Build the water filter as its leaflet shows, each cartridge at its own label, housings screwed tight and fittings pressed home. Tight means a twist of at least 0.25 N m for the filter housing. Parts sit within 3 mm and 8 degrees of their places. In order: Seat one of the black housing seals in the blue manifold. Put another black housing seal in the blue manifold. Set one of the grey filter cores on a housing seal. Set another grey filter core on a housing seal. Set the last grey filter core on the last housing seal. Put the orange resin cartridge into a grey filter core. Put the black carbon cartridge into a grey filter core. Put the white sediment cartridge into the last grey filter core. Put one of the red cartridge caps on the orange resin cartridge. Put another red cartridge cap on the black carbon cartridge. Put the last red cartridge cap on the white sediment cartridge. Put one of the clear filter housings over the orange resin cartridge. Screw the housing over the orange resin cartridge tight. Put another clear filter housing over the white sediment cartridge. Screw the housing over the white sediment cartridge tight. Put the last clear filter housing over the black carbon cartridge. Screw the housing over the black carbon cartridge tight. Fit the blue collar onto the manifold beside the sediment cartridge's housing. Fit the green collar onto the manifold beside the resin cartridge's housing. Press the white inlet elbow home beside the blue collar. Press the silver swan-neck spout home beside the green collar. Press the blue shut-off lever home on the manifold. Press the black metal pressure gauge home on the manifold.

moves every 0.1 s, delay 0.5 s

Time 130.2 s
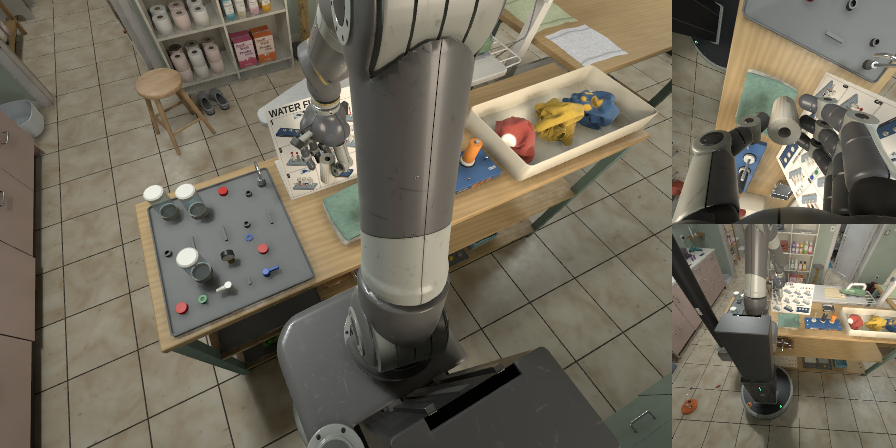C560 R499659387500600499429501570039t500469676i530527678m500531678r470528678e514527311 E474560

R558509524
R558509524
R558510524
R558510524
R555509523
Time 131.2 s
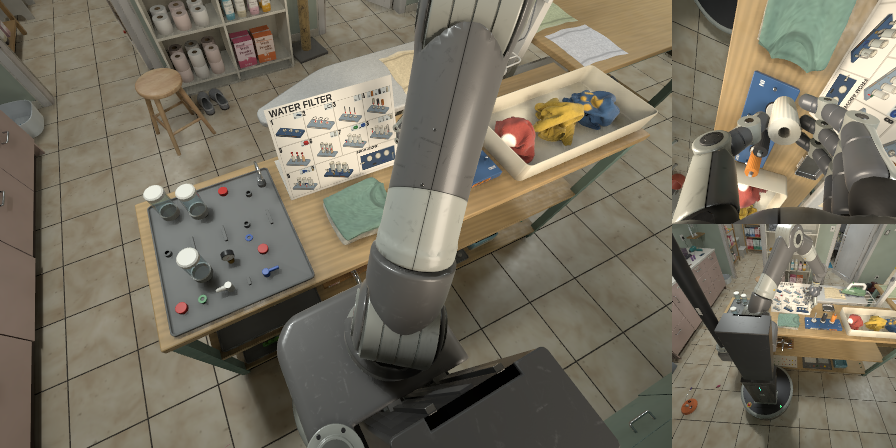C560 R564669414500600498429501571039t500469676i530527678m500531678r470528678e536543337 E474560

hold
hold
hold
hold
hold
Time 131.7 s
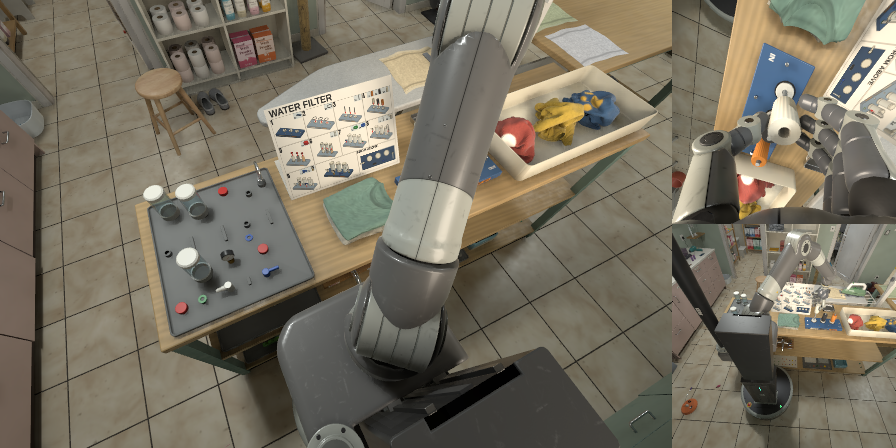C560 R577673419500600498429501571039t500469676i530527678m500531678r470528678e544551344 E474560

R499503500
R499507501
R499510501
R499512500
R500520499
R500529500
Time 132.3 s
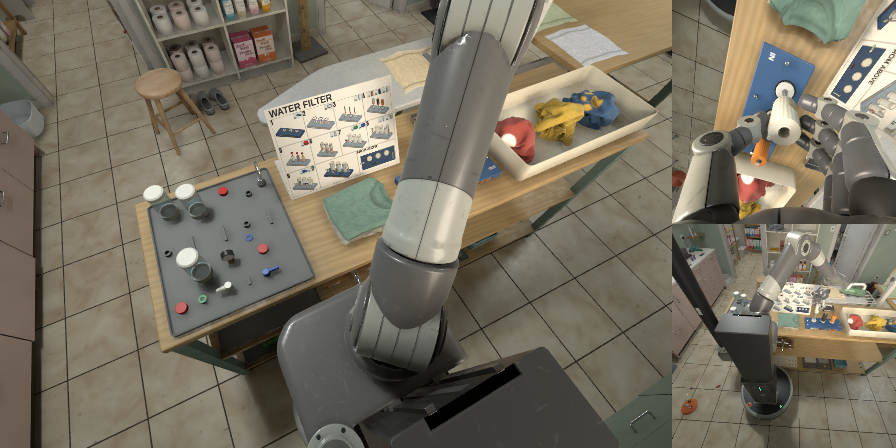C560 R577673419500600498429501571039t500469676i530527678m500531678r470528678e544551344 E474560

R500534500
R500534500
R500527499
R500518500
R500512500
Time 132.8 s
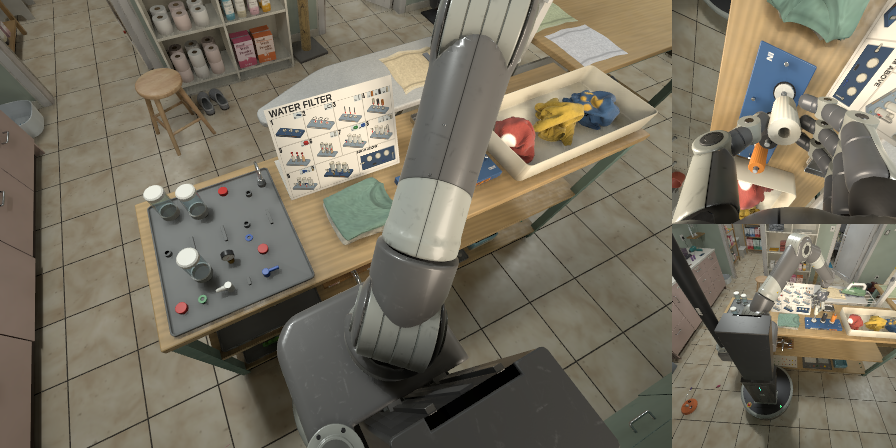C560 R577679419500600498429501571039t500469676i530527678m500531678r470528678e544554346 E474560

R500508500
R500504499
hold
R500500500
hold
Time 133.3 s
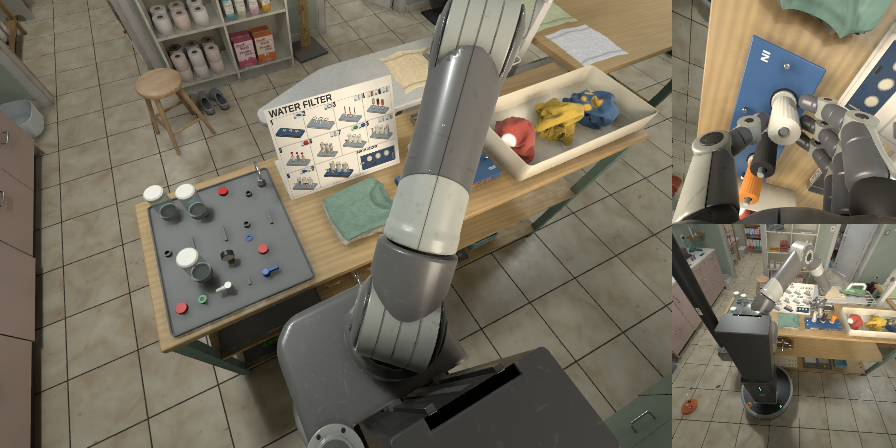C560 R577695419500600498429502571039t500469676i530527678m500531678r470528678e547562352 E474560

Rm500498500
Rt500501500m500499500
R500499500t500499500i500501500m500501500r500501500
Rt500497500i500503500m500502500r500503500
Rt500496500i500504500m500504500r500504500
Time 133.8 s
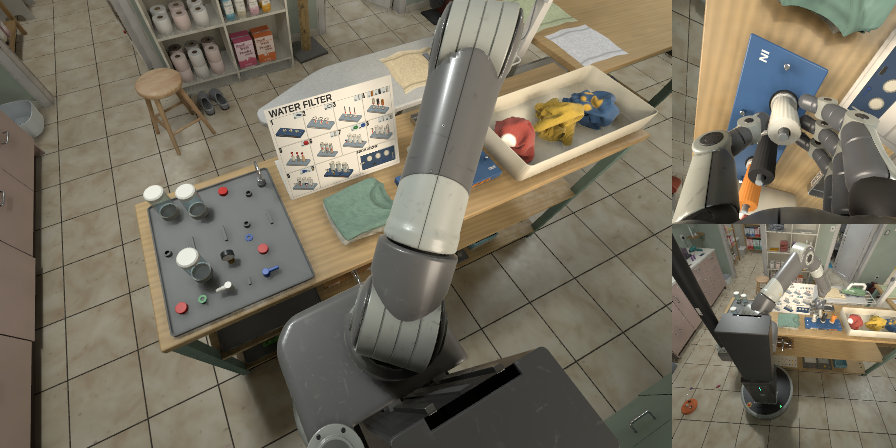C560 R577698419500600498429501571039t500469676i530527678m500531678r470528678e547563353 E474560

Rt500495500i500505500m500505500r500505500
Rt500493500i500508500m500506500r500507500
Rm500503500
hold
Rt500499500
hold
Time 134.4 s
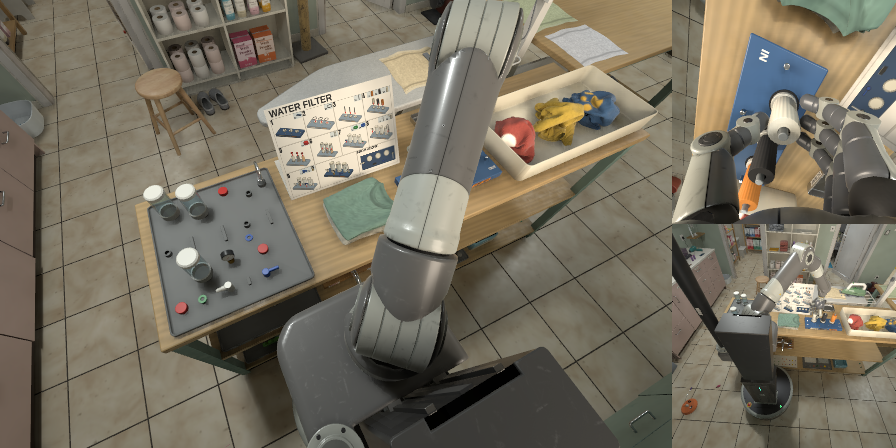C560 R577698419500600498429501571042t500467677i530529678m500532678r470530678e547563353 E474560

hold
R500492500
R500483500
R499473499
R496469497t500506500i500496500m500495500r500495500
R484474492i500495500m500494500
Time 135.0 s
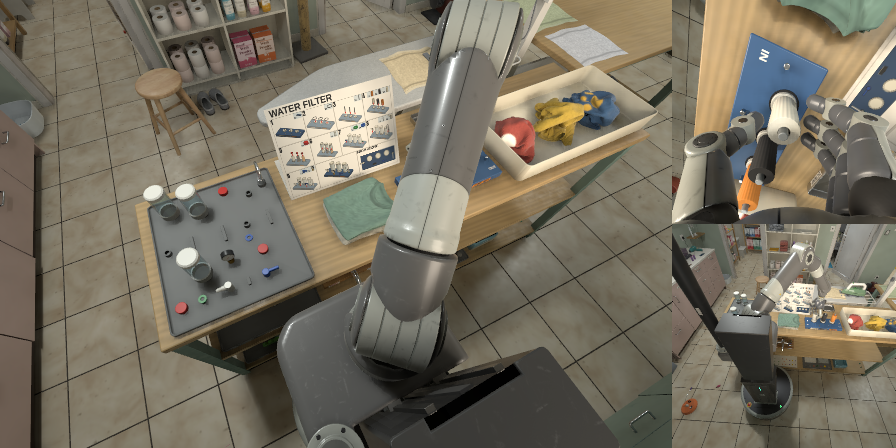C560 R577698419500600498429501571054t500460677i530538678m500538679r470537678e547563353 E474560

R470483485i500495500r500495500
R456492479t500504499i500498500r500498500
R447499474t500501499i500498500r500499500
R443505472
R444508473
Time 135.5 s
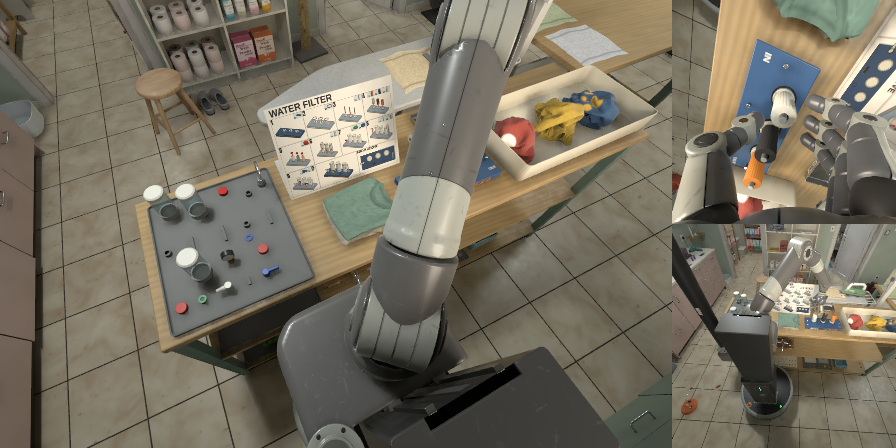C560 R575686419500600499429501571050t500462677i530536678m500536679r470535678e545557349 E474560

R445510473
R444511473
R444512473
R445513473500500500500
R445514472
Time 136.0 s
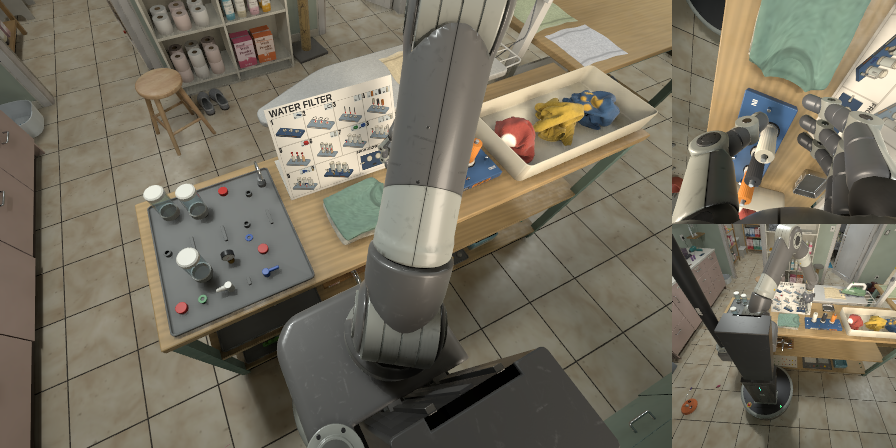C560 R552683407501600499429501571042t500466676i530532678m500532678r470532678e533545340 E474560

R445514472
R445514473500500501500
R445515473
R445515473
R445515473
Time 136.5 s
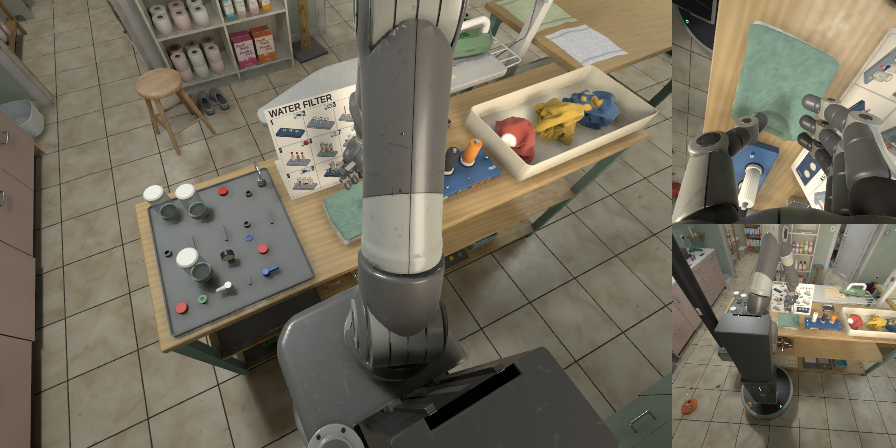C560 R521690392501600499429501571043t500466676i530532678m500532678r470532678e519540335 E474560

R446514473
R446514473
R445514473
R445515473501500501500
R449515475
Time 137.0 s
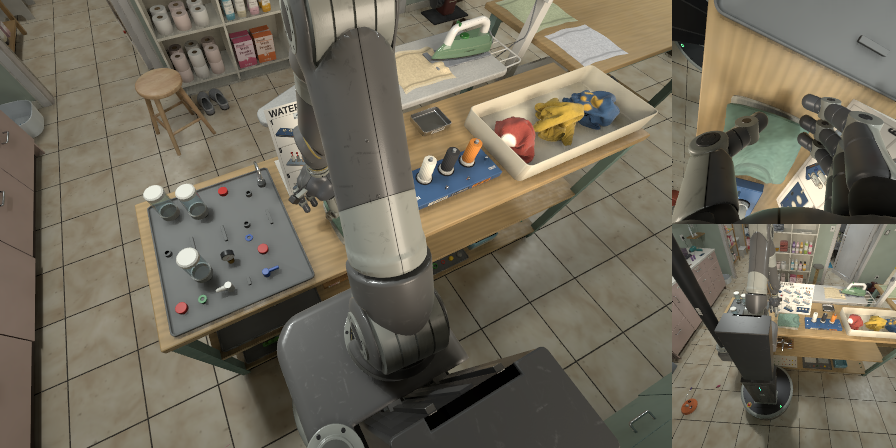C560 R491698377501600499429501571043t500466676i530532678m500532678r470532678e502542333 E474560

R456513477
R469509484
R483506491
R492503497
R497501499
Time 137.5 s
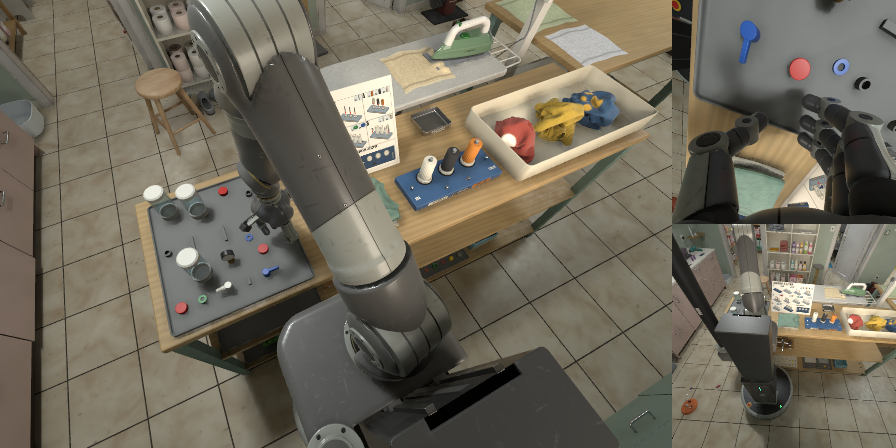C560 R458707361501600500429500571043t500466676i530532678m500532678r470532678e481547328 E474560

hold
hold
hold
hold
hold
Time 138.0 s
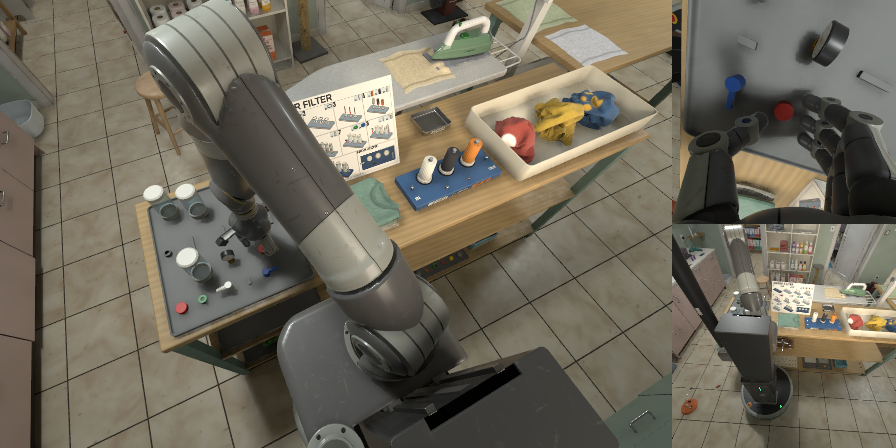C560 R445711355500600500429500571043t500466676i530532678m500532678r470532678e470552324 E474560

R500507500
R500514500t500504500i500496500m500495500r500496500
R500515500t500510500i500490500m500494500r500490500
R500512500i500495500m500494500r500495500
R501507500t500505500i500495500m500494500r500495500
Rt500500501i500499500m500499500r500499500
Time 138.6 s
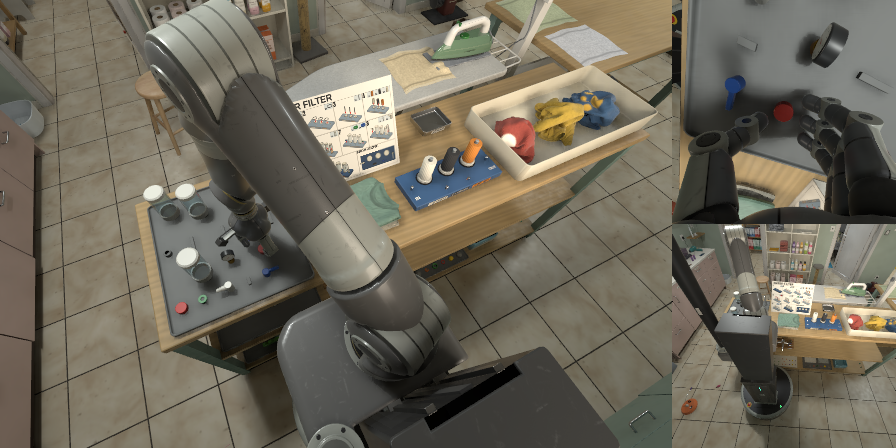C560 R445711354500600500429500571043t500466676i530532678m500532678r470532678e470552324 E474560

Rt500502499i500498499m500498499r500498499
R500501500t500505498i500497499m500497499r500497499
hold
R500500500m500496499r500497500
R500499500
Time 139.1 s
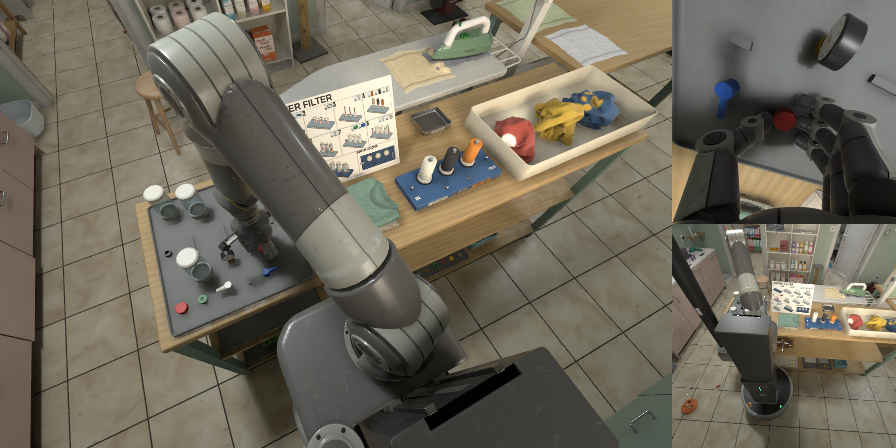C560 R445718354500600500429500571029t500474676i530525678m500526678r470525678e468556327 E474560

Ri500499500m500495499
R500499500t500504499
hold
hold
R501492501
R504483502
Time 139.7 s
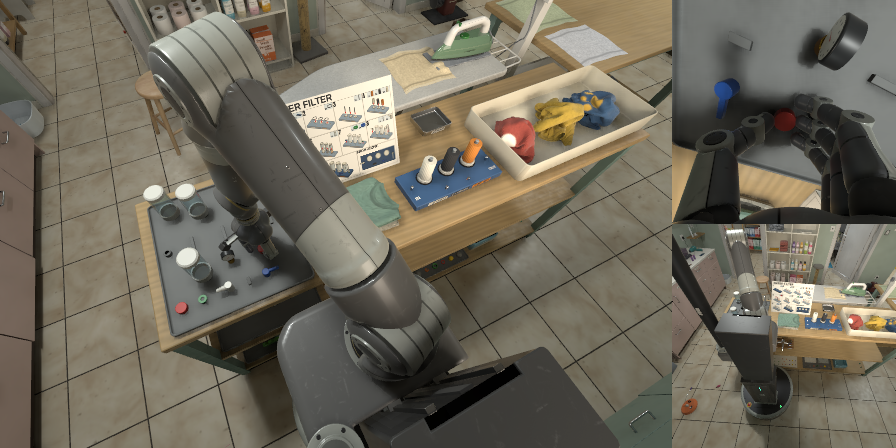C560 R445718354500600500429500571028t500475675i530521677m500526678r470521677e468556327 E474560

R518475508
R533471516
R545472522
R552477525
R555481527e535487507
R555484528e533490506
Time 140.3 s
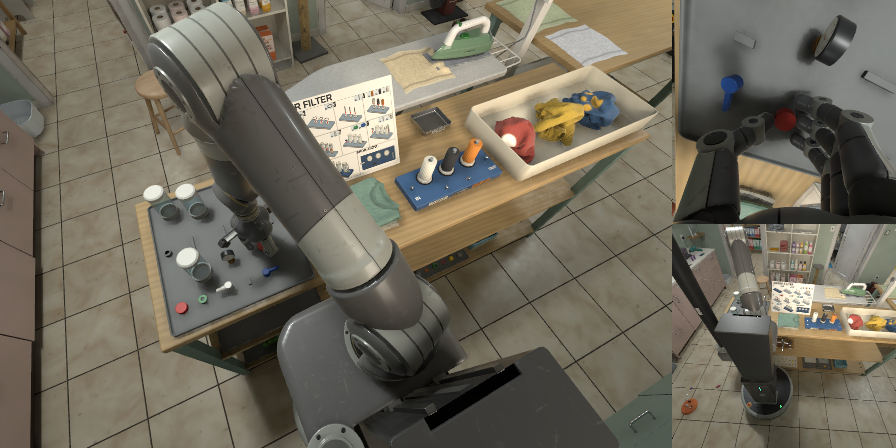C560 R447712355500600500429500571028t500475675i530521677m500526678r470520678e470553326 E474560

R556486527e535492508
R557487528
R557488528
R557489528500500499500
R557489528
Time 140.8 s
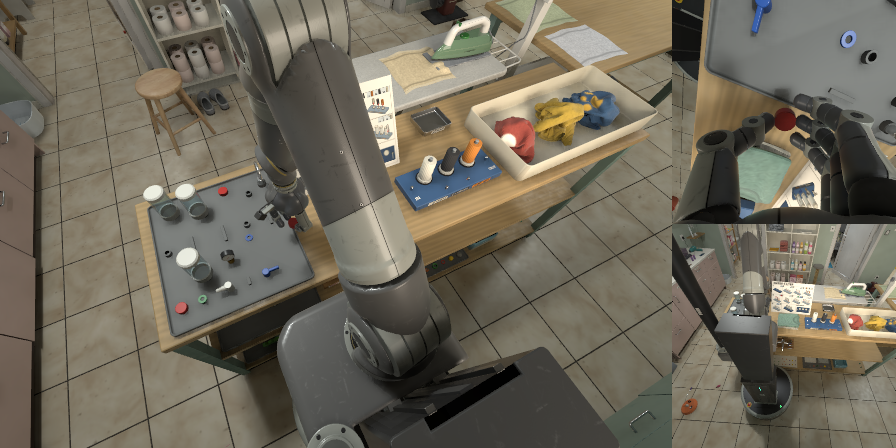C560 R473699368499600500429499571028t500475675i530521677m500526678r470520678e490542327 E474560

R557490528
R557491528
R557492528
R557492528
R557492528
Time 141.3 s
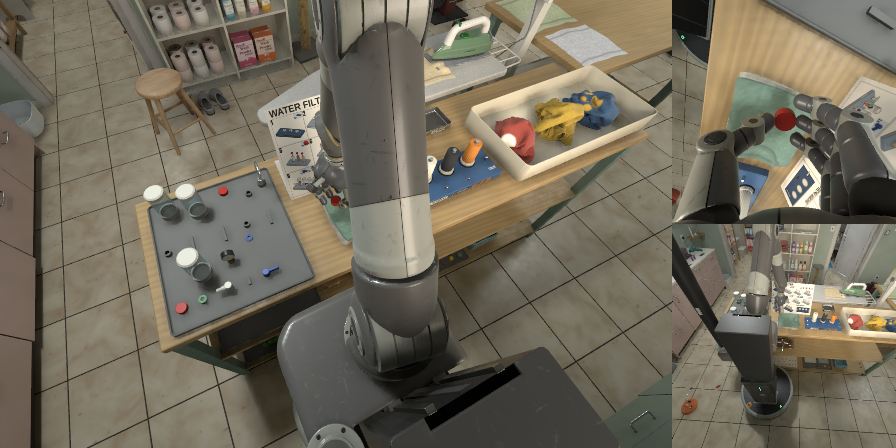C560 R502693382500600500429500571028t500475675i530521677m500526678r470520678e509539332 E474560

R557492528
R557492527
R557492528
R557493528
R558494528
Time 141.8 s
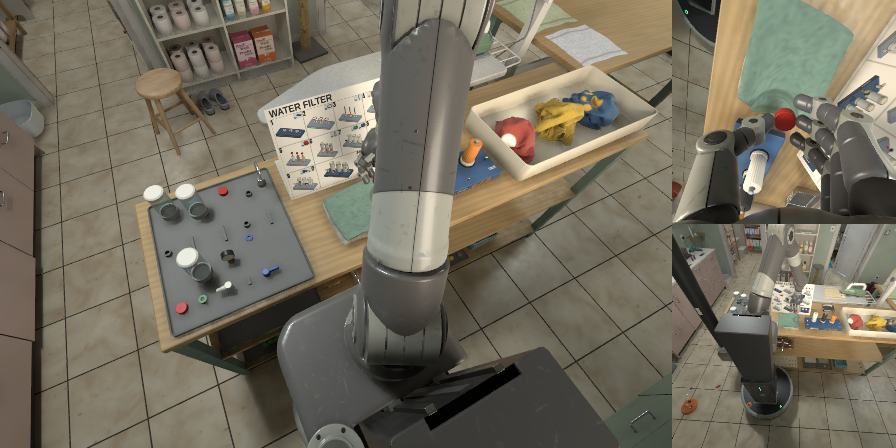C560 R533688398500600500429500571028t500475675i530521677m500526678r470520678e526541337 E474560

R557494528
R557494528
R557494528
R557495527
R554497526
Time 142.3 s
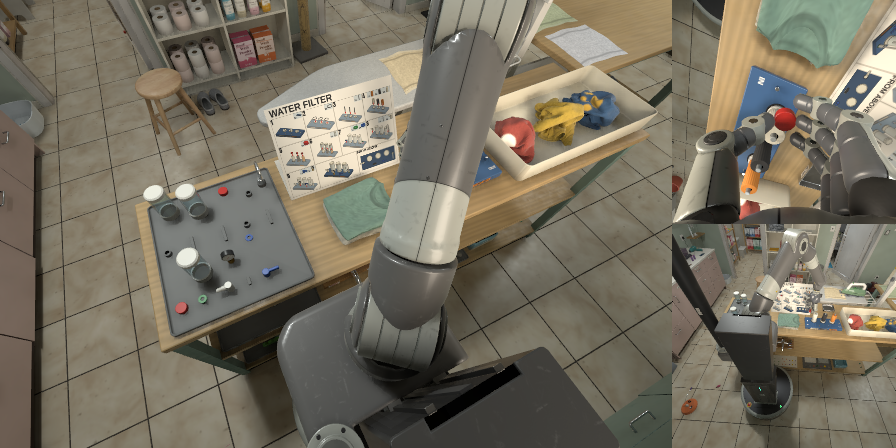C560 R565683413500600500429500571028t500475675i530521677m500526678r470520678e541549343 E474560

R548500524
R543502521
R531505516
R517507509
R507506504
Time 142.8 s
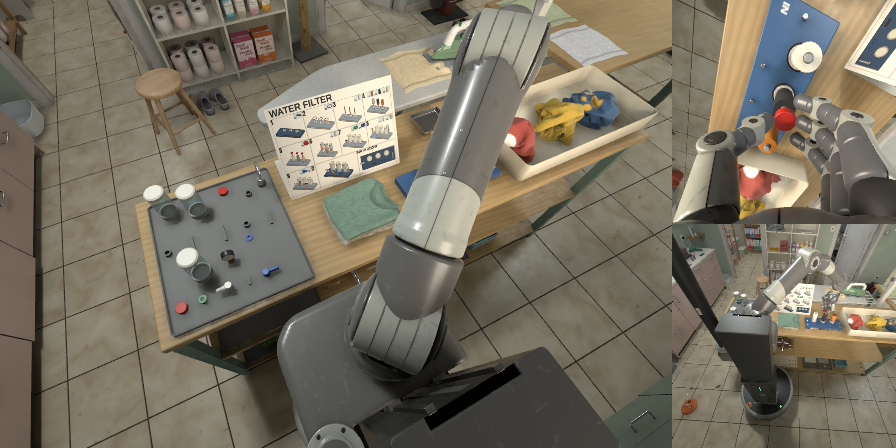C560 R600680430500600499429500571028t500475675i530521677m500526678r470520678e556565351 E474560

R502502502
R501501501
hold
hold
hold
